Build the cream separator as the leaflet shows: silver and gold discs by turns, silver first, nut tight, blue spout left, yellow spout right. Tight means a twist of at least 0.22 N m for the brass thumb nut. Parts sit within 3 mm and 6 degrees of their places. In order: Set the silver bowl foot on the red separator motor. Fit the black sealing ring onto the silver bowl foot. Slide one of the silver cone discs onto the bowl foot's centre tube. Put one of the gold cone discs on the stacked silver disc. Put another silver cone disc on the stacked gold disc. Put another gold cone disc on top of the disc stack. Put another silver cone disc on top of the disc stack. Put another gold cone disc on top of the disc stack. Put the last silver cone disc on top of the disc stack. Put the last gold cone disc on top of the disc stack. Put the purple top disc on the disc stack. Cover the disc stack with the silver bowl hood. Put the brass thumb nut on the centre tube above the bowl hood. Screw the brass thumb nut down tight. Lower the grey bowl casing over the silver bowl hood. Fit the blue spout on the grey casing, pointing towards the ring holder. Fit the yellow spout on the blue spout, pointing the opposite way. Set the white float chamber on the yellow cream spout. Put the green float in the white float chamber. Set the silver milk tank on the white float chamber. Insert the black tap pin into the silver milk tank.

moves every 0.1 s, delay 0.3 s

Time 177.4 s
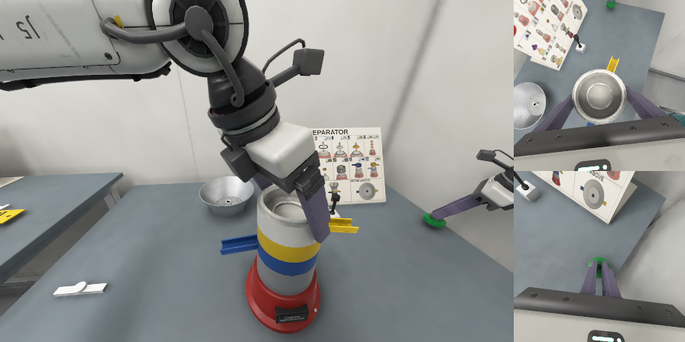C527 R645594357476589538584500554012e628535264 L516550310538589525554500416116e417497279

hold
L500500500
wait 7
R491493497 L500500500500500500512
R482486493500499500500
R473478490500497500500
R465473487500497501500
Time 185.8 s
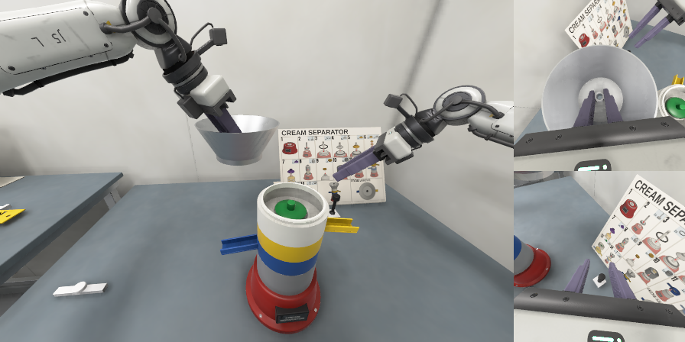C527 R562566365447575539560500580046e624530269 L493533350542582539568500427021e410502280

R501509501 L527499453e505484490
L527500453e508485491
L524501458e509487492
L520502465e509488494
L514505475e506493497
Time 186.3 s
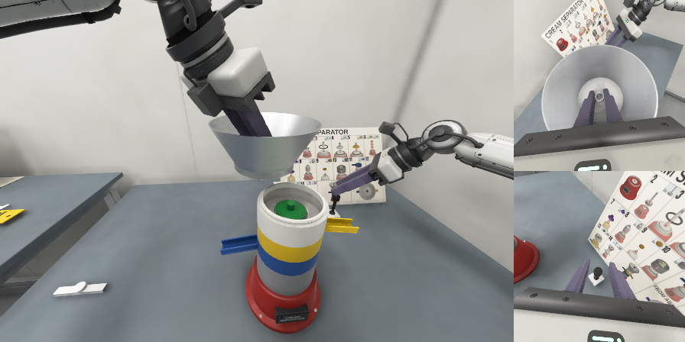C527 R564576367447574540560500580046e625533269 L508531325542582540568500427021e412494274

L509507485e504497499
L504504493e501499499
hold
hold
hold
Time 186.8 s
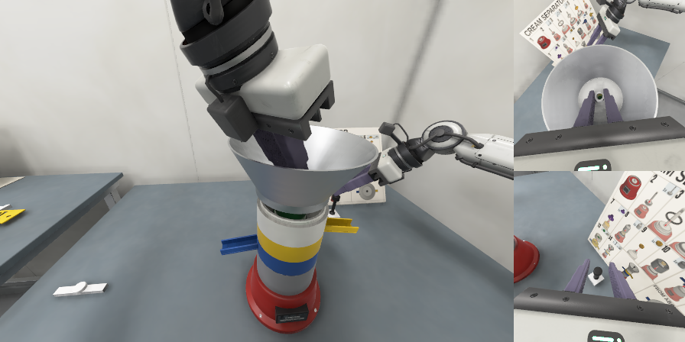C527 R564576367447575540560500580046e625533269 L516533310542582539568500427021e415490272

R500507500 L500505501
R500513500 L499511501
R500516500 L499512500
R500515500 L500508500
R500513499 L500504499
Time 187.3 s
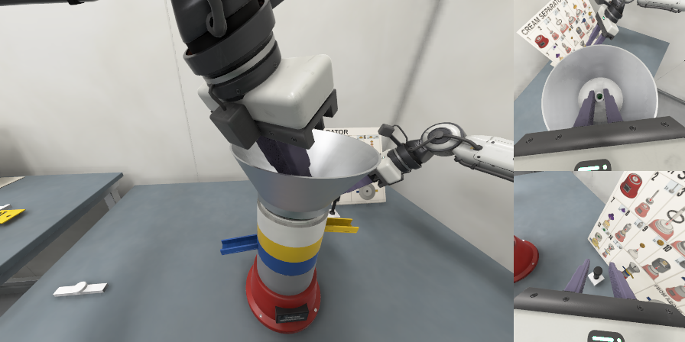C527 R564578367447575540560500580046e625534269 L517535310542582539568500427021e415490272

R500509500
hold
R500501500
R500500500500500500464 L500500500
hold
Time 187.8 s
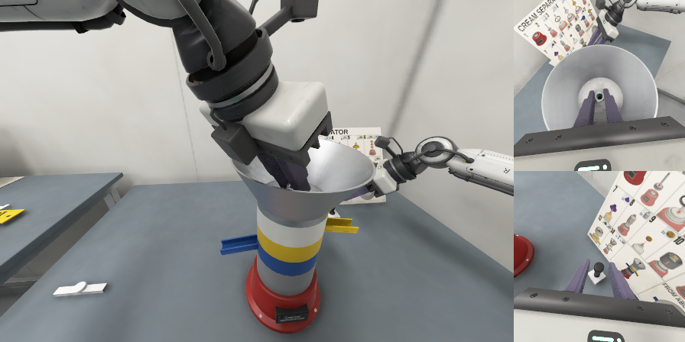C527 R564585367447574540560500580046e625536269 L516538310542582539568500427021e414492273

hold
hold
hold
hold
R500498500
R500491500
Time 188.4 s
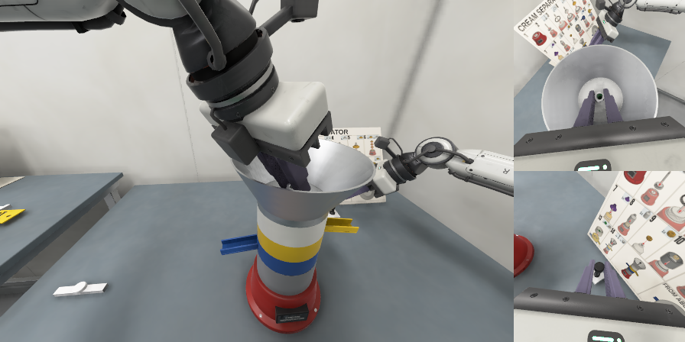C527 R564585367447574540560500580022e625536269 L516538310542582539568500427021e414492273

R500483500
R500476500
R500472500
R500475500
R500481500
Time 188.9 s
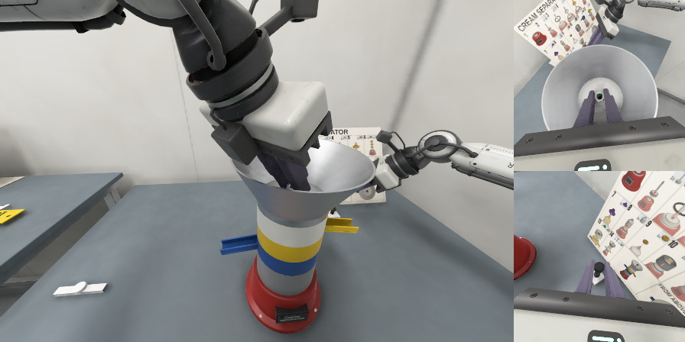C527 R564578367447574540560500580022e625534269 L516538310542582539568500427021e414492273

R500490500
hold
hold
R498489498 L500501500500500500523
R497476496
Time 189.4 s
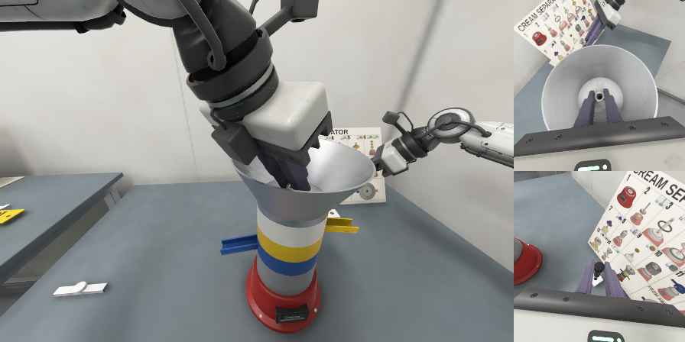C527 R564570367447575540560500580022e624532270 L516538310542582539568500427021e414492273

R495463495
R494454494e495481500
R493449492
R493447492 L500498500
R493447493 L500489500
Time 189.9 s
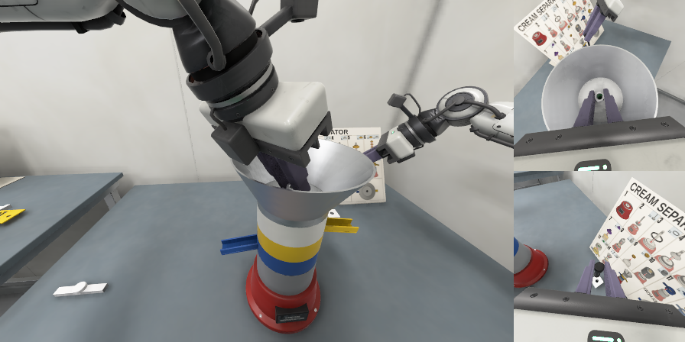C527 R562555365447574540560500580022e623526270 L516539310542582539568500427036e414492273

R493447492 L500477500
R493447492 L498465500
R493447492e482472504 L494458501500499501500
R492447492 L482458502499497501500
R491448491 L470464503498494502500
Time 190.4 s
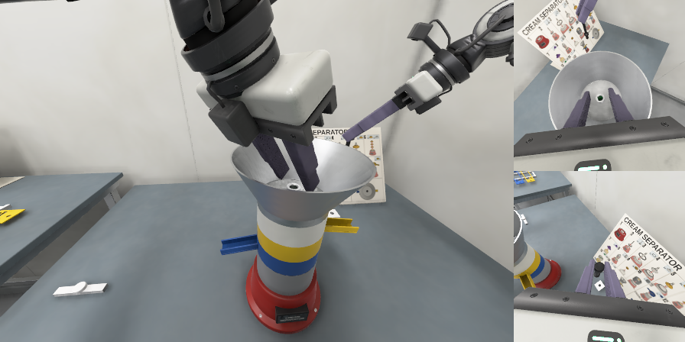C527 R559529361447574540560500580022e618517272 L516532310542582539568500427044e415491272

R486451486 L458477504498492502500
R481456479 L451488505497491503500e476500485
R474466471 L447495505497490503500e474503485
R469477465 L446499505497490503500e475506487
R466488462 L447503505496490503500e475509488
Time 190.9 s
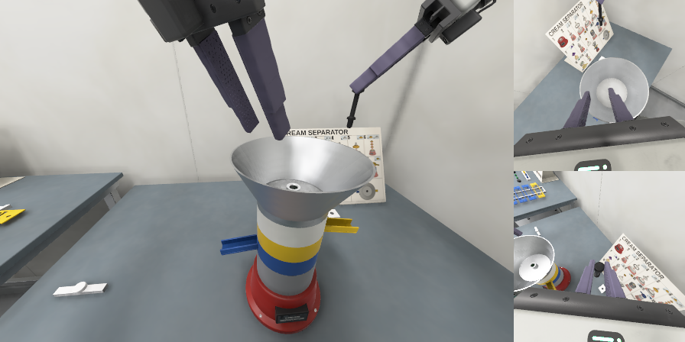C527 R552499353447575540560500580022e605500274 L498514312535585540576500435044e409487265

R465495461 L447507505496490503500e476510489
R464499460 L450516505496490503500e475513489
R464501459 L454525504497491503500
R464504459 L462534503497493502500
R465508460e502493490 L469541502497494501500
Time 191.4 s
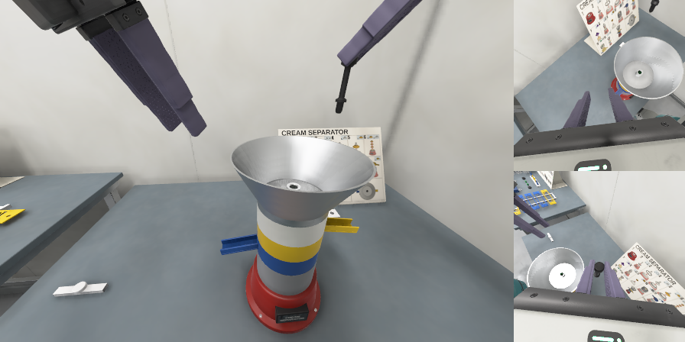C527 R533492333447574541561500579022e606495267 L469517315523589540587499450044e394492258

R469518465e504496491 L476545502498495501500
R474528471 L481546502499496501500
R484535481 L486542502499497501500
R492536491 L488535501499498501500
R498529497 L491525500499499501500
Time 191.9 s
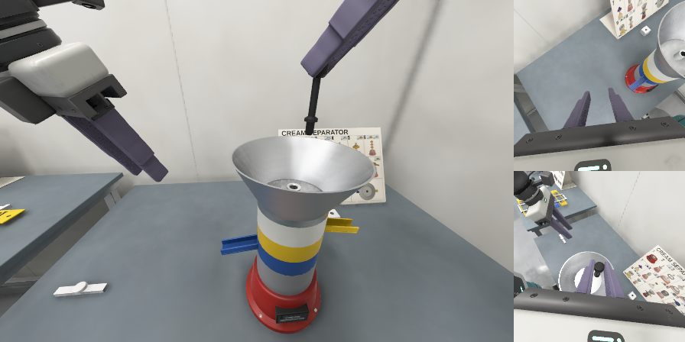C527 R516500313447574541561499579022e608493263 L453539316517591539592500460044e381505254

R500520499 L494517500
R501510500 L497509500499499500500
hold
L500500500500500500500
hold
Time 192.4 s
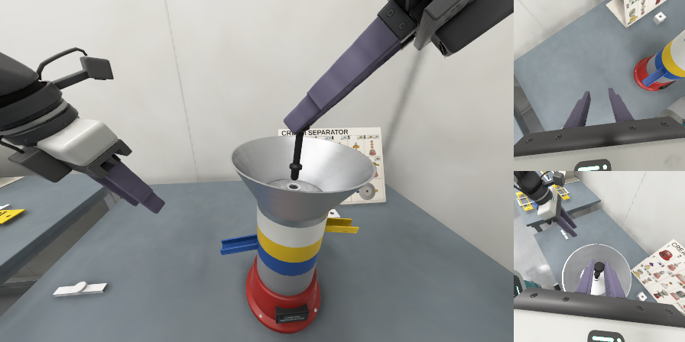C527 R513513310447574540560500580022e613498263 L449552317516591538593500462044e377511253

R499501500
R499506501
R500511501
R500514501
R500513500
R500511500
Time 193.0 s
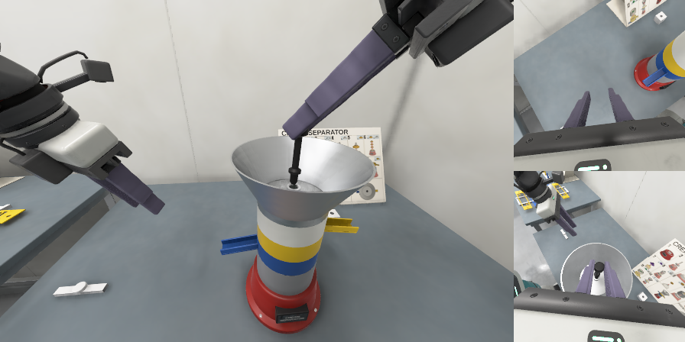C527 R513516311447574540560500580022e613499263 L449552317516591538593500462044e377511253

R500509500500500500518e503501497
hold
hold
hold
hold
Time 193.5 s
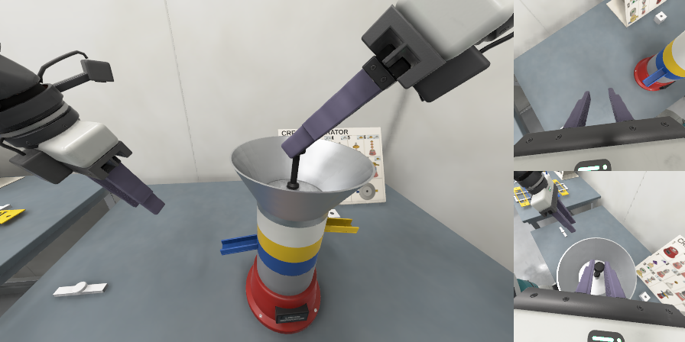C527 R513521311447574541561500580022e615501263 L449552317516591538593500462044e377511253

hold
R500498500
R500489500
R502478500
R510471502499502499500
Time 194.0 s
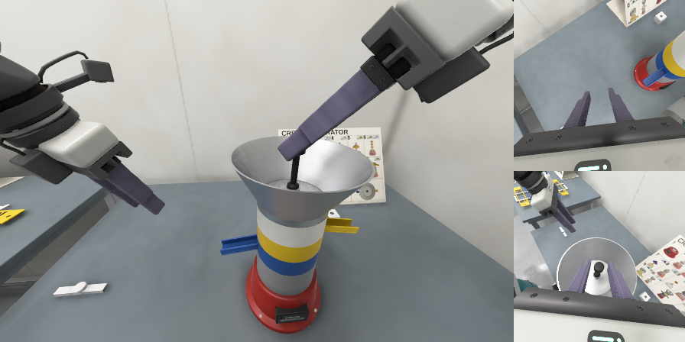C527 R513521311447574540560500580040e615501263 L449552317516591538593500462044e377511253

R522471504498505497500
R537481508497507496500
R550493510496509495500
R556500511495511495500e512506488
R556501511495511494500e511505488
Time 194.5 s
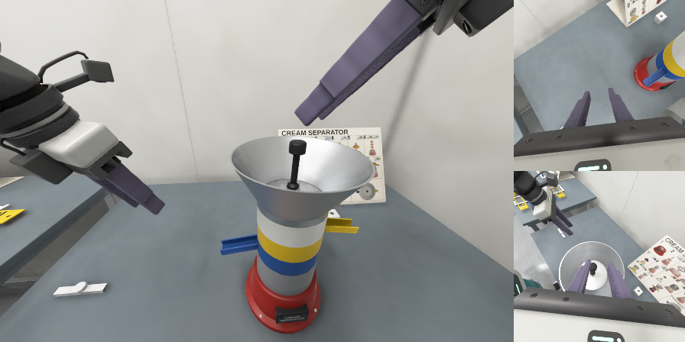C527 R520508312451577541564500577040e613497262 L449552317516591538593500462044e377511253

R556502511495511494500e509505491
R556502511494511495500e507505494
R556503510494511495500e506505495
R555507510494510495500e506506496
R551517510494510495500e509511496
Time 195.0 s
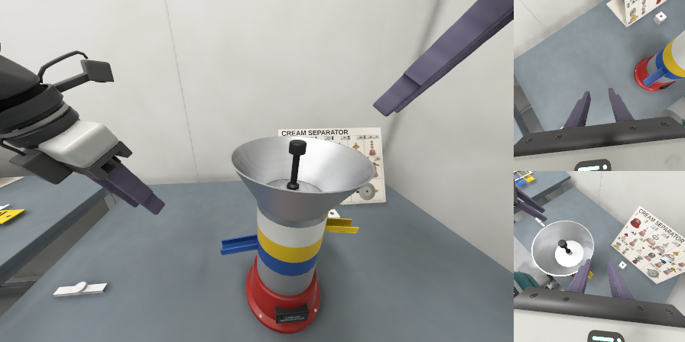C527 R553508318467585541579501561040e619501256 L449552317516591538593500462044e377511253

R545528509495509496500e512516495
R532540506496506497500e516523492
R519548503498504498540
R509553502
R503553501
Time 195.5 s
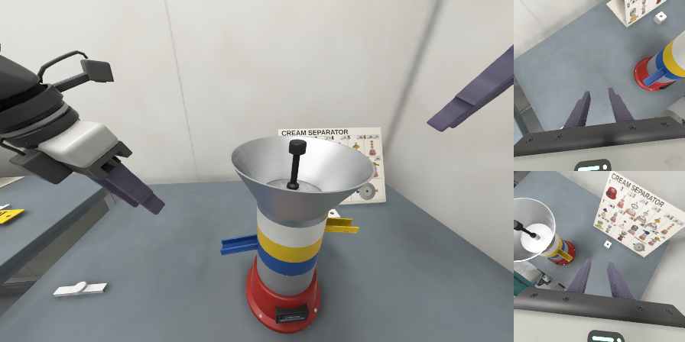C527 R578520322479591536588501548040e625509253 L449552317516591538593500462044e377511253

R500547500
R499539499
R499529500
R500519500
R500509500
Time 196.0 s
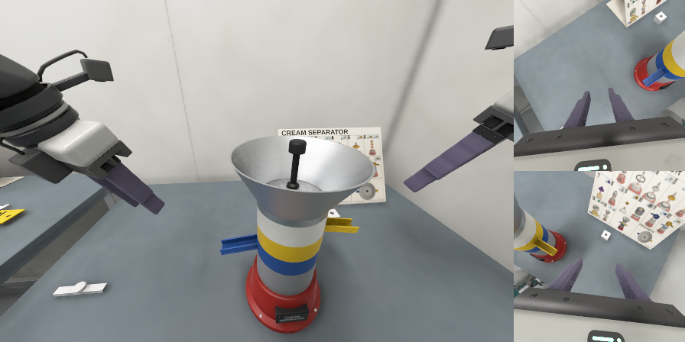C527 R581546323481591536589500547080e633524248 L449552317516591538593500462044e377511253

R500503500
hold
hold
hold
hold
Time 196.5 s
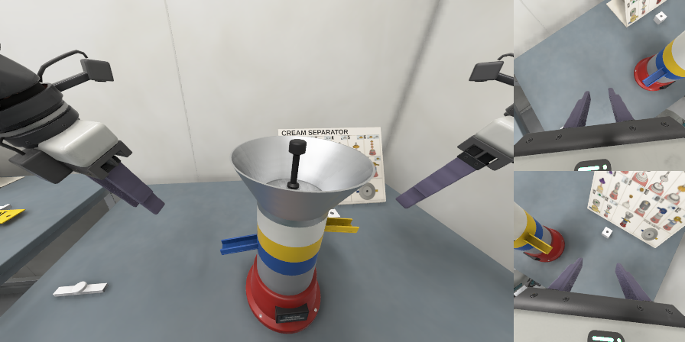C527 R581552323481591536588500547080e634526247 L449552317516591538593500462044e377511253

hold
hold
hold
hold
hold
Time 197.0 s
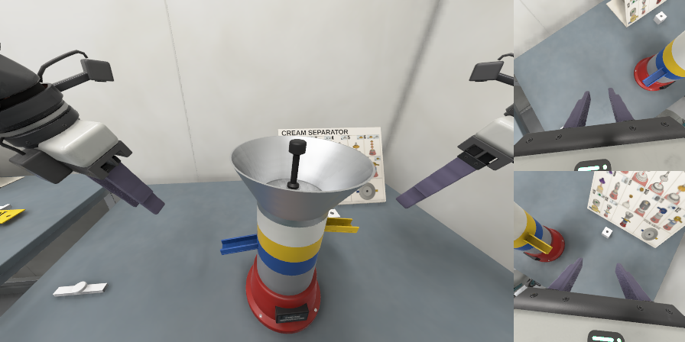C527 R581552323481591536588500547080e634527247 L449552317516591538593500462044e377511253

hold
hold
hold
hold
hold
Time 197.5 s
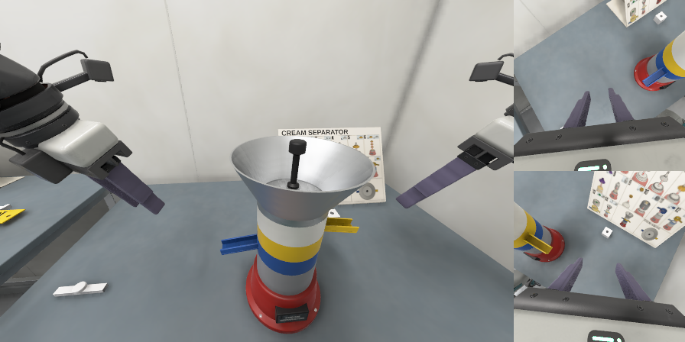C527 R581552323481591536588500547080e634527247 L449552317516591538593500462044e377511253

done
